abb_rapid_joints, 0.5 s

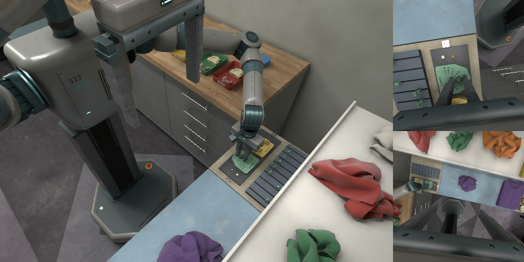R joints 130 16 -82 76 -55 115 -109, 520 -55 650, 0 0 -100, 0 -100 0, 128. L joints 66 56 -87 111 71 -79 -38, 526 321 37, 0 0 -100, -100 7 0, 28. Torso joints 783. Base. Camera 750 -243 914, -41 48 -77, 76 65 0
T_ROB_R: MoveAbsJ [129.8,16.1,-82.0,75.7,-54.6,115.2,-109.5], vmax, fine, tool0;
T_ROB_R: g_MoveTo 128.0;
T_ROB_L: MoveAbsJ [66.3,56.0,-87.3,110.9,71.4,-79.0,-37.8], vmax, fine, tool0;
T_ROB_L: g_MoveTo 28.4;
Set_torso [782.7];
Set_base [0.0,0.0,0.0];

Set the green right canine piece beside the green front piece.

T_ROB_R: MoveAbsJ [129.7,16.1,-82.0,75.6,-54.7,115.2,-109.6], vmax, fine, tool0;
T_ROB_L: MoveAbsJ [70.0,54.4,-85.1,104.0,75.9,-81.7,-44.0], vmax, fine, tool0;
Set_base [-0.1,-0.1,0.0];
